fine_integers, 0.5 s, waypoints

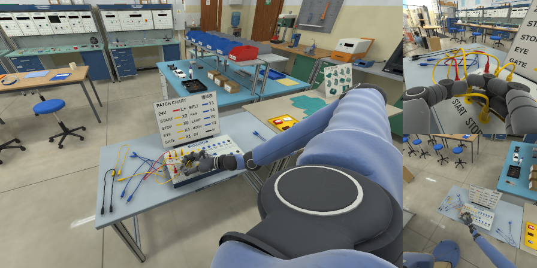R 604 -409 90, 82 46 -34, 48 -88 -4, 0, tips 0 -15 160, 15 4 159, -15 12 162. Base. Head -44 38. Camera 114 -70 758, 56 -55 -62, -70 -71 0
60369,-40898,9025,-22755,-5470,-15886,27,0,-1488,15983,1517,362,15935,-1517,1216,16188,0,0,0,-7760,6647

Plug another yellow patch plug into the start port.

60340,-40946,8574,-22862,-5415,-15734,30,0,27,14985,1517,-502,15333,-1517,-268,15351,0,-1,-3,-7757,6647
